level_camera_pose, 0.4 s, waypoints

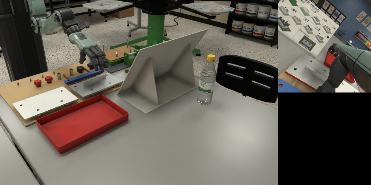R -204 484 1041, 14 98 -15, 66 -20 -72, 115, tips 17 -41 129, 27 151 129, 6 150 131, -17 145 129. Base. Camera 1502, 1 51 86, 100 -1 0
R449621510514598485566480428115t500500500i500500500m500500500r500500500 B500500500

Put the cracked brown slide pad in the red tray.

R449621511t502505505i500502500m500501500r501506499
